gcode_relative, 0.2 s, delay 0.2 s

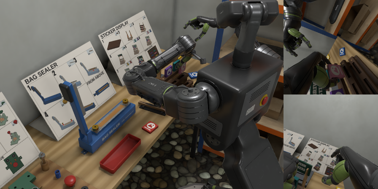R 487 -309 272, 43 48 -76, 81 15 56, 48, tips 16 3 125, 15 90 125, 6 44 74, -10 40 66, -21 39 59. L 429 -192 160, 43 4 -90, -18 98 -4, 30, tips 15 -15 124, 15 -75 125, 6 -45 63, -10 -43 56, -22 -42 51. Base. Camera -406 836 946, 60 -53 -60, -67 -75 0

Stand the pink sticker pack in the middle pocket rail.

T2 G91 G1 X0.0 Y0.3 Z-1.0 A0.2 B0.1 C-0.1 S14.5
T2 M100 (thumb) 0.1 1.5 0.8
T2 M100 (index) 0.1 -1.4 0.9
